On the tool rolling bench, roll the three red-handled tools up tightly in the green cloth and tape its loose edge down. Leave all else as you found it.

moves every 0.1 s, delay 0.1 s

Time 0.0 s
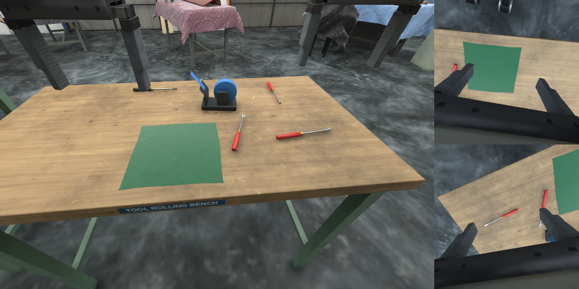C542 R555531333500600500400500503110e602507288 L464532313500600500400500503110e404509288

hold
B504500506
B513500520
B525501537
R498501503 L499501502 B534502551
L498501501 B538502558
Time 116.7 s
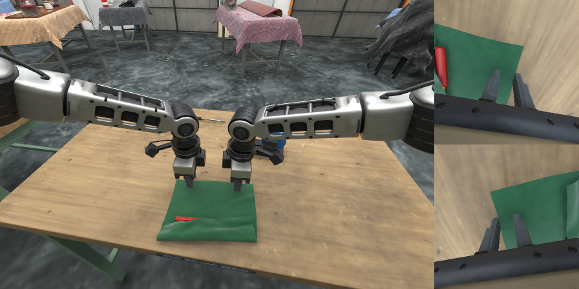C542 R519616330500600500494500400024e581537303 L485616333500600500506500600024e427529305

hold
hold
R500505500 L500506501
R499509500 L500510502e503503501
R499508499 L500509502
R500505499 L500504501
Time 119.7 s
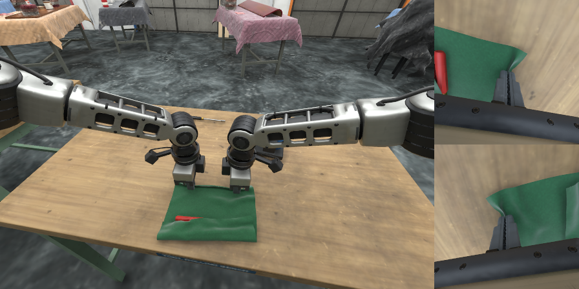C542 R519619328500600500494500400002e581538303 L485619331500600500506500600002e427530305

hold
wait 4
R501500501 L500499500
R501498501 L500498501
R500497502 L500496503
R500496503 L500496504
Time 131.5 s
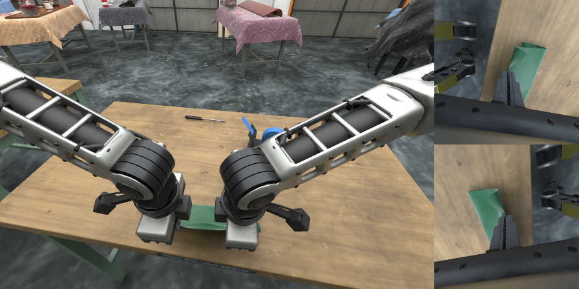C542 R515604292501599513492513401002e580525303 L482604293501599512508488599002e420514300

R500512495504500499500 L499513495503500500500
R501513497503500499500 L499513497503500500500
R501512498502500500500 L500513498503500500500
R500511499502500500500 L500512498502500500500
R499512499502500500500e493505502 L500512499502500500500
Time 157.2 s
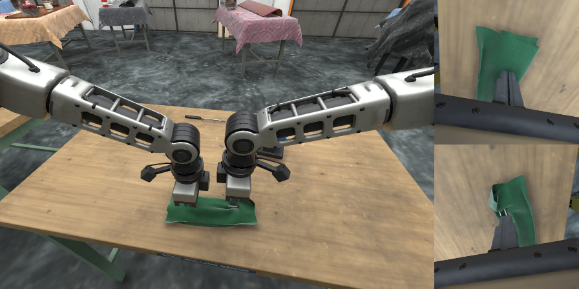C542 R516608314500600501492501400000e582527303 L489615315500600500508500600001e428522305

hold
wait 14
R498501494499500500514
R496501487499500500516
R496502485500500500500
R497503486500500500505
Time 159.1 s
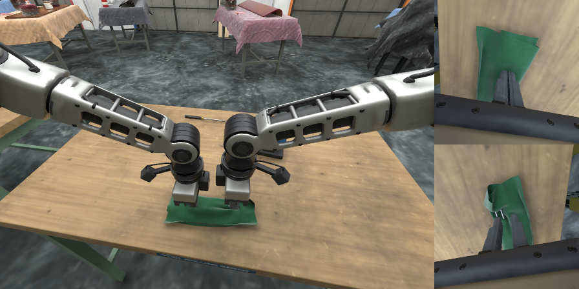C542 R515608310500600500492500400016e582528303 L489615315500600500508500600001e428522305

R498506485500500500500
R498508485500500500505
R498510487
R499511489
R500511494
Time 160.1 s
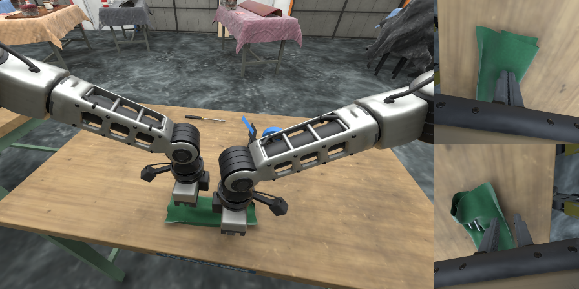C542 R513617301500600500492500400026e579532304 L489615315500600500508500600001e428522305

R500502500
R500501500
hold
R500500500500500500494
hold
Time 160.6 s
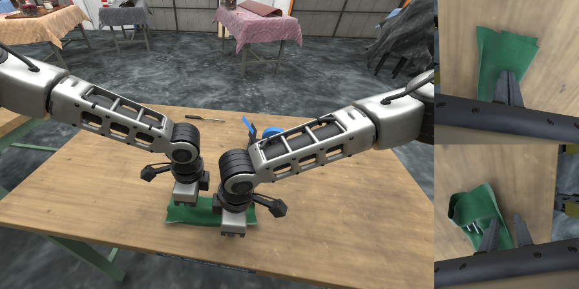C542 R513618301500600500492500400026e579533304 L489615315500600500508500600001e428522305

hold
hold
R500500500500500500494
hold
R500500501500500500496
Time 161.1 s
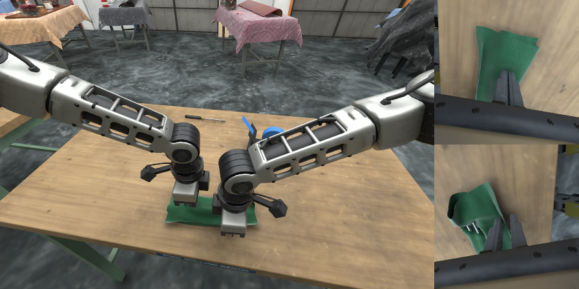C542 R513618301500600500492500400014e579533304 L489615315500600500508500600001e428522305

hold
hold
R500500500500500500497
hold
hold
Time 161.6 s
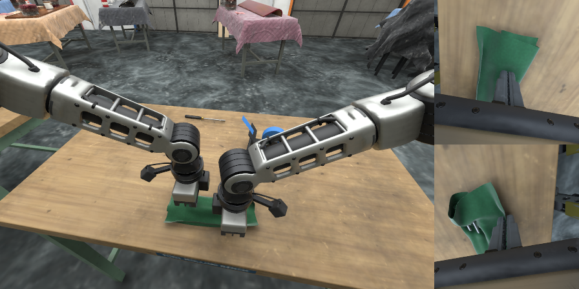C542 R513618301500600500492500400004e579533304 L489615315500600500508500600001e428522305

hold
R500500500500500500497
hold
hold
hold
hold
R500501500500500500504
hold
R500500500
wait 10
R500497501
R500493501 L499502500
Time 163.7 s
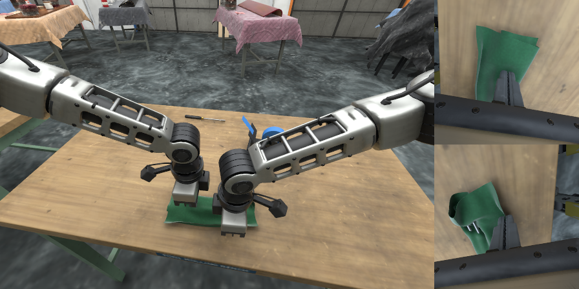C542 R513618301500600500492500400002e579532304 L489615315500600500508500600001e428522305

R500491502
R500492503
R500493503 L499503500
R500492503
R501492504
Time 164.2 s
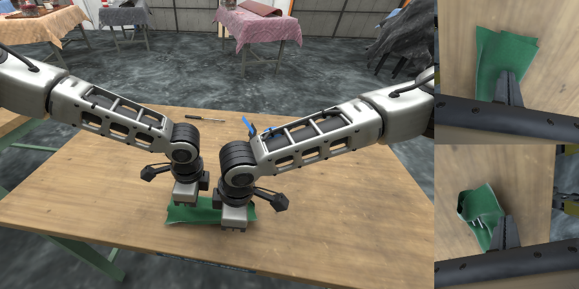C542 R514614302500600500492500400002e580530303 L489615315500600500508500600001e428522305

R501493504
R501493505
R501493506
R501493507
R500493507
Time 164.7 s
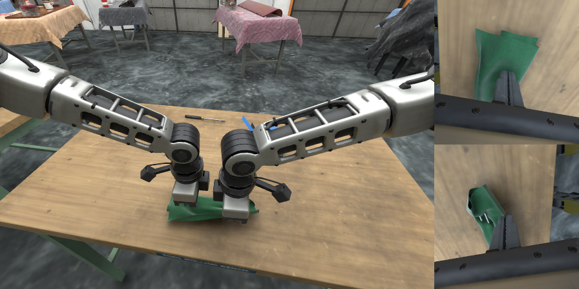C542 R514609305500600500492500400002e581528303 L489615315500600500508500600001e428522305

R500494506
R501495505
R501496505
R500496506
R500496506
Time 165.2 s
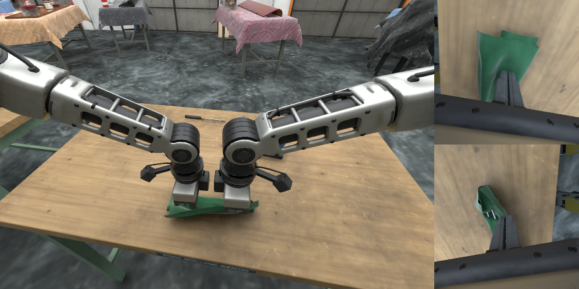C542 R514606308500600500492500400002e582526303 L489615315500600500508500600001e428522305

R500496505
R500497504
R500498504
R500499503
hold
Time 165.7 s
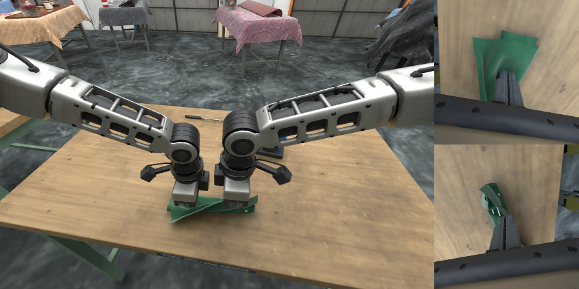C542 R514604310500600500492500400002e582526302 L489615315500600500508500600001e428522305

hold
hold
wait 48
R500499502
R500498504
R501497505
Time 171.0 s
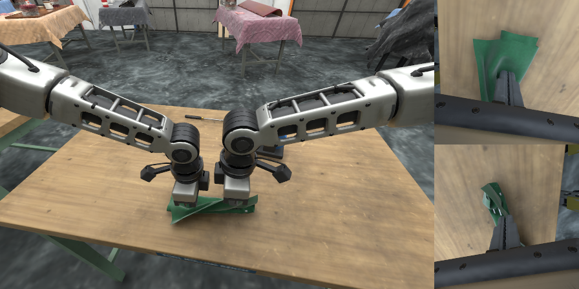C542 R514604311500600500492500400002e582526302 L489615315500600500508500600001e428522305

R501497505
R501498504
R500497503
R500497503
R500497503
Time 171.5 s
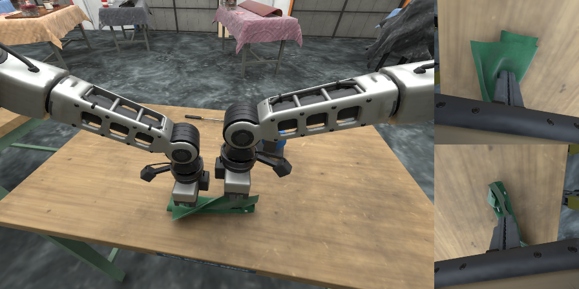C542 R515603313500600500492500400002e583525302 L489615315500600500508500600001e428522305

R500497503
R500497503
R500497502
R500496502
hold
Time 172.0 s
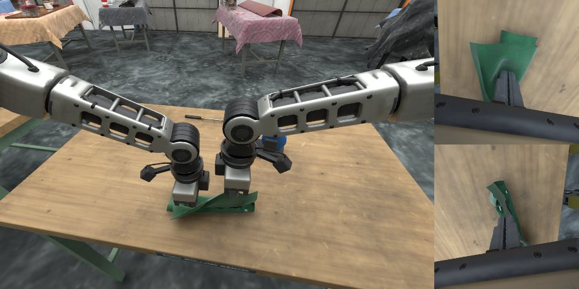C542 R515601314500600500492500400002e583525302 L489615315500600500508500600001e428522305

hold
hold
hold
hold
hold
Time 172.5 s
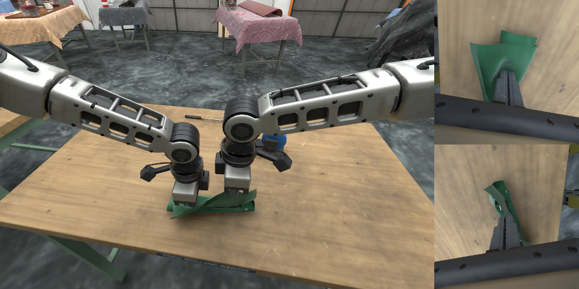C542 R515601314500600500492500400002e583524302 L489615315500600500508500600001e428522305

hold
hold
hold
hold
hold
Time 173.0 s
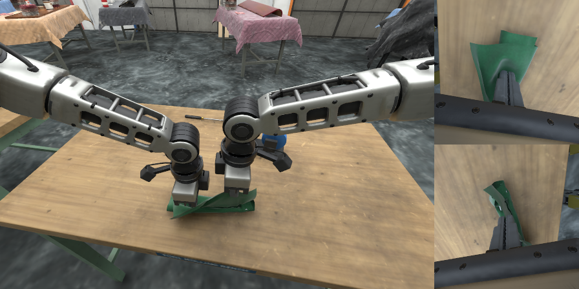C542 R515601314500600500492500400002e583524302 L489615315500600500508500600001e428522305

hold
hold
hold
hold
hold
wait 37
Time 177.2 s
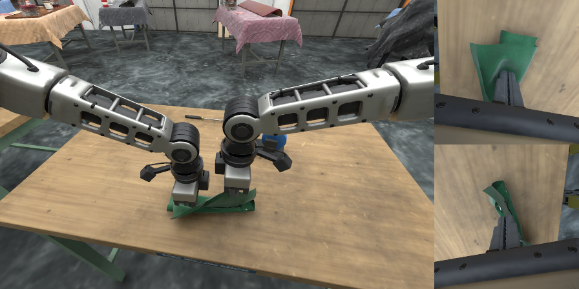C542 R515601314500600500492500400002e583524302 L489615315500600500508500600001e428522305

hold
R500499500500500500490
L499504499
R499499501 L499505499
Re497495500
R499499501 L499506499e503500501
R499498501
L499507500
R500498501 L499507500
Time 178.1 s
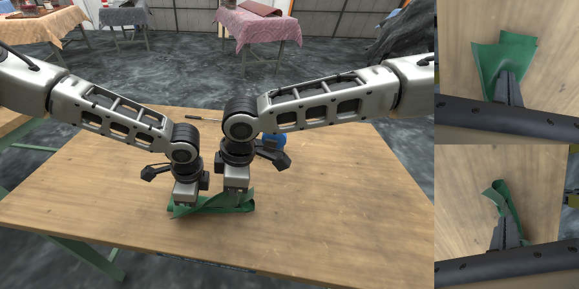C542 R514601314500600500492500400002e582523302 L489615315500600500508499600001e428522305

L499508499
R499498501
hold
hold
hold
hold
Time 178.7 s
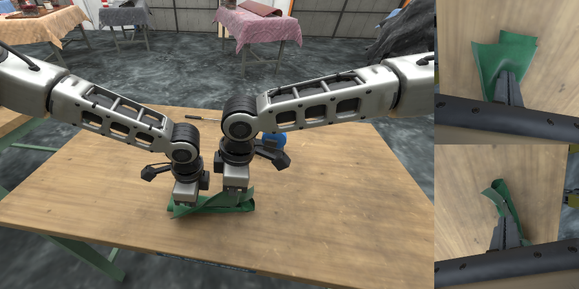C542 R514600315500600500492500400002e582523302 L489615315500600501508499600001e428522305

hold
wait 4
R500498501
R500497502
R500497502
R500497501
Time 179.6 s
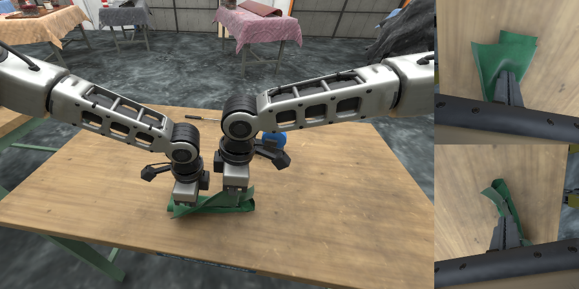C542 R514600315500600500492500400002e582523302 L489615315500600501508499600001e428522305

R500497500
R499497500
R499497501
R499497501
R499496501
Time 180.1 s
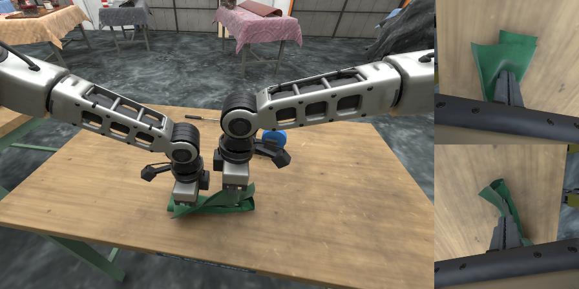C542 R514599315500600500492500400002e582522302 L489615315500600501508499600001e428522305

hold
hold
R500499501
hold
hold
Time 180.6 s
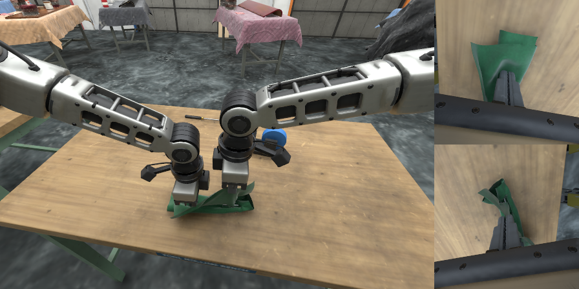C542 R514598315500600500492500400002e582522302 L489615315500600501508499600001e428522305

hold
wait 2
R499498501
R498497501
R498497501
R498496501
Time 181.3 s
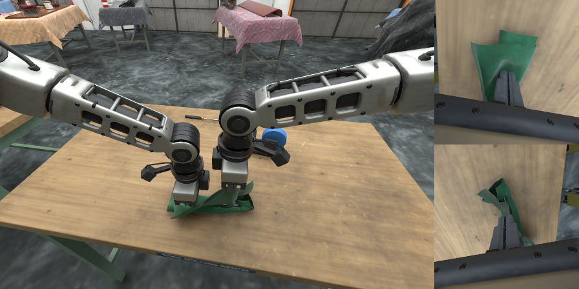C542 R513598315500600500492500400002e581522302 L489615315500600501508499600001e428522305

R498496501
R498496500
R498497500
R498497501
R498496501
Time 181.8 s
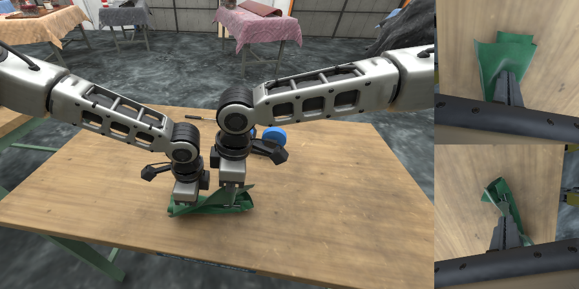C542 R512597315500600500492500400002e580521303 L489615315501600501508499600001e428522305

R498496501 L498508498
hold
hold
hold
hold
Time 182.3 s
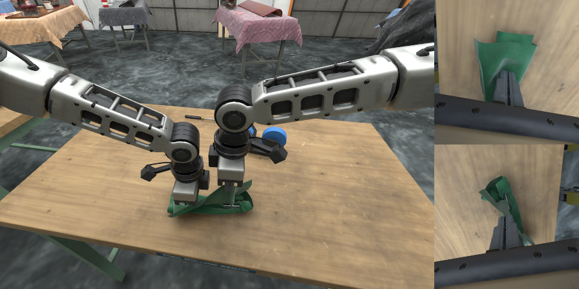C542 R512596315500600500492500400002e580521303 L489615315501600501508499600001e428521305

hold
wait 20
R501500500
R502503499
R503504499
R503504500
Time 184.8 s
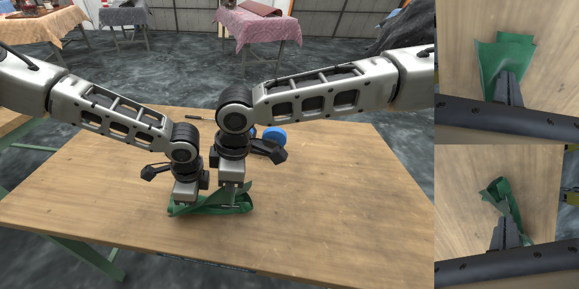C542 R512597314500600500492500400002e581522302 L489615315501600501508499600001e428522305

R503505500
R503506500 L498506498
R504506499
R504507499 L499504499
R503507499 L499503499
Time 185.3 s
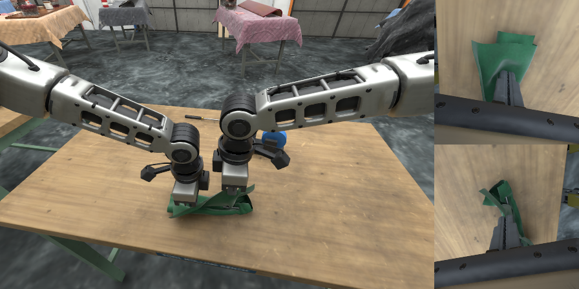C542 R514600314500600500492500400002e582523302 L489615315500600501508499600001e428522305

R502506499 L499502499
R501504499
hold
hold
hold
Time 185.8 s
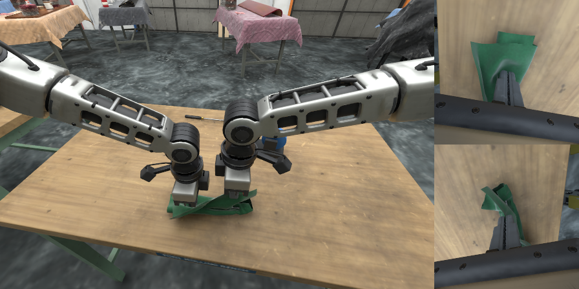C542 R515602314500600500492500400002e582524302 L489615315500600500508500600001e428522305

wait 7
L500500500
L500499500
L500497500
L499495500
L499494500
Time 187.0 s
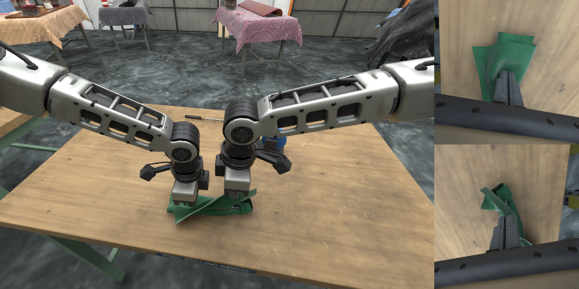C542 R515602314500600500492500400002e582524302 L488614315500600500508500600001e428521305

L500494499
L500494498
L500493497
L500492496
L500492496
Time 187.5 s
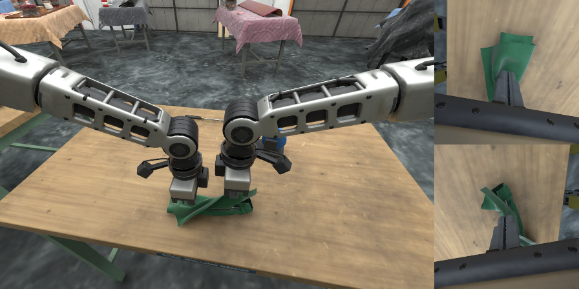C542 R515602314500600500492500400002e582524302 L488610313500600500508500600001e427519304

hold
L500499500
hold
hold
hold
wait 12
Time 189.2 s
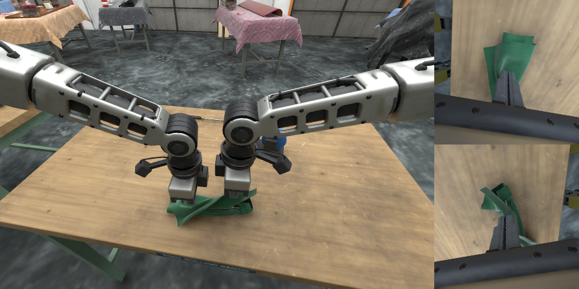C542 R515602314500600500492500400002e582524302 L488609313500600500508500600001e426518304

hold
hold
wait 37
L499500499500500500510
L497500494500497500500
L494499489500494500517
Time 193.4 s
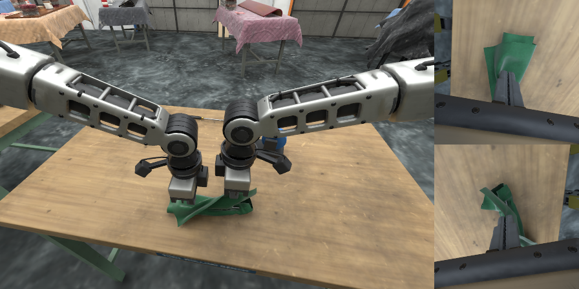C542 R515602314500600500492500400002e582524302 L488609312500600500507500600011e426518303

L493499487500494500500
L494500488500493500505
L495504488500492500500e497497499
L495507488500491500505
L495510490500491500500
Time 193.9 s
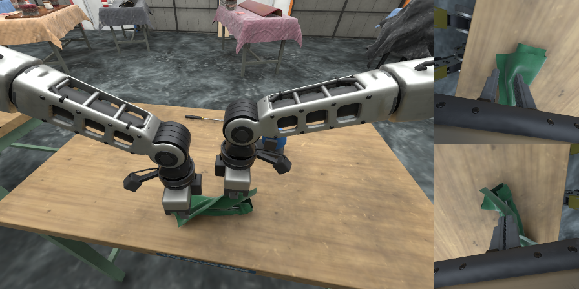C542 R515603314500600500492500400002e582525302 L485610306500600500493500600032e423517302

L496512493500492500500
L498511497500495500500
L500510499
L500510499500499500500
L500510499e498511501
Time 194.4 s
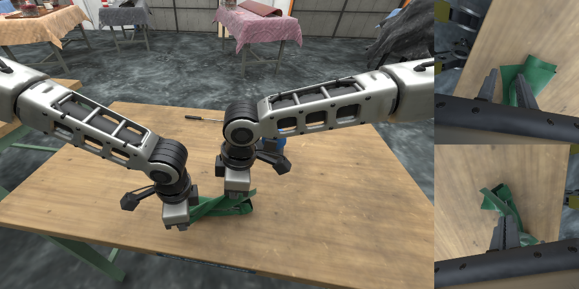C542 R515603314500600500492500400002e582525302 L484616303500600501483499599032e423521303

L500511498499499500500e497515501
L499512498498499500495e497515501
L499510500e499511501
hold
hold
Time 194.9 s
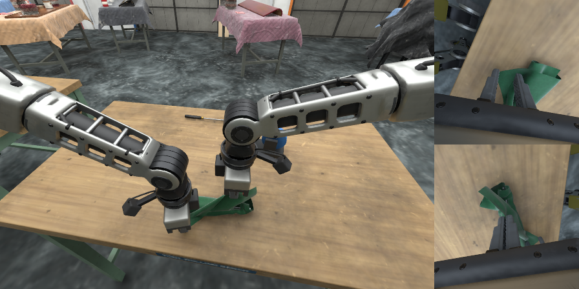C542 R515602314500600500492500400002e582524302 L484618303500600500482500598027e422525303

hold
hold
hold
hold
hold
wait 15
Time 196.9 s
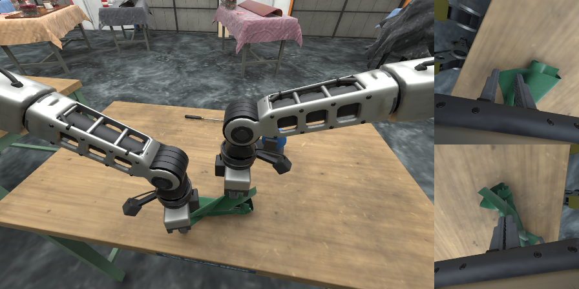C542 R515602314500600500492500400002e582524302 L484619303500600500482500598027e422525303

hold
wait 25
L500500500500500500494
hold
hold
hold
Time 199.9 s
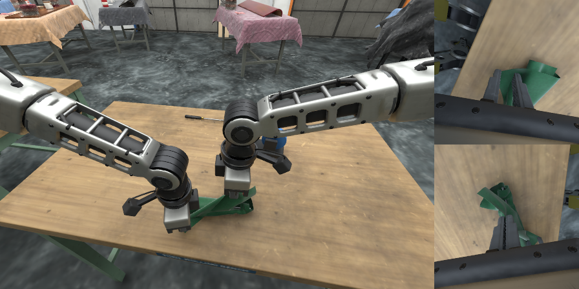C542 R515602314500600500492500400002e582524302 L484618303500600500482500598021e422525303

L500501500500500500494
hold
hold
hold
L500500500499500500495
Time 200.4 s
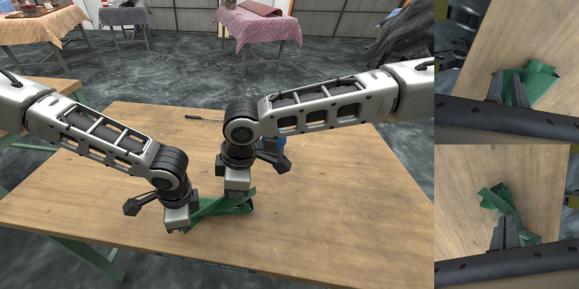C542 R515602314500600500492500400002e582524302 L484619303500600500482500598015e422525303

hold
hold
hold
L500500500500500500497
hold
